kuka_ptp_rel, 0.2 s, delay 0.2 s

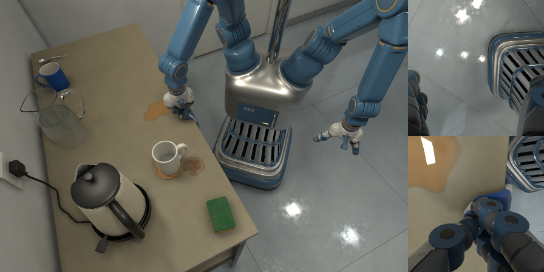R joints -44 31 -65 117 12 44 -154, 405 -266 830, 0 -1 -100, -64 77 0, 0, tips 0 -3 115, 20 7 119, -20 7 119. L joints -2 21 -35 137 -19 16 77, 291 330 722, 0 0 -100, 0 -100 0, 115, tips 0 72 116, 15 -71 117, -15 -71 117. Torso joints 16. Camera 951 52 1584, -51 -22 -83, -33 94 -4

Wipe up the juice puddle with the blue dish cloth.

R: PTP_REL {A1 3.16, A2 -0.51, A3 -0.70, A4 -1.00, A5 0.20, A6 0.58, A7 0.63}
